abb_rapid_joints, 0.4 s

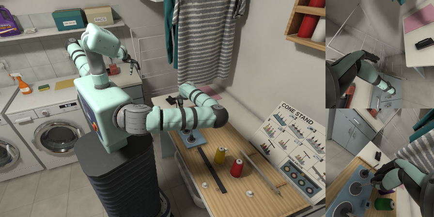R joints 74 49 -74 111 85 -57 34, 433 -26 193, 0 0 -100, 48 88 0, 15, tips 14 26 104, 20 52 106, 5 54 105. L joints 49 117 -55 127 88 -59 79, 382 443 290, 0 0 -100, -94 -34 0, 81, tips 13 10 103, 18 -89 104, 3 -90 105. Torso joints 363. Base. Camera -172 -702 861, 45 66 -60, 80 -60 -6
T_ROB_R: MoveAbsJ [73.8,49.2,-74.5,110.5,85.3,-56.5,34.4], vmax, fine, tool0;
T_ROB_R: g_MoveTo 14.7;
T_ROB_R: Set_thumb [13.7,25.5,104.2];
T_ROB_R: Set_index [19.9,51.6,105.6];
T_ROB_R: Set_middle [5.2,54.2,104.7];
T_ROB_L: MoveAbsJ [48.8,117.0,-55.0,127.3,87.7,-58.6,79.4], vmax, fine, tool0;
T_ROB_L: g_MoveTo 80.6;
T_ROB_L: Set_thumb [12.7,10.4,103.3];
T_ROB_L: Set_index [17.8,-89.0,104.3];
T_ROB_L: Set_middle [3.4,-89.5,105.2];
Set_torso [362.8];
Set_base [0.0,0.0,0.0];

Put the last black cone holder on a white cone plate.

T_ROB_R: MoveAbsJ [72.9,48.6,-74.8,109.5,84.4,-55.8,33.6], vmax, fine, tool0;
T_ROB_R: g_MoveTo 0.2;
T_ROB_R: Set_thumb [15.0,34.1,101.6];
T_ROB_R: Set_index [18.7,45.9,103.8];
T_ROB_R: Set_middle [5.2,50.0,103.2];
T_ROB_L: Set_thumb [12.7,10.3,103.3];
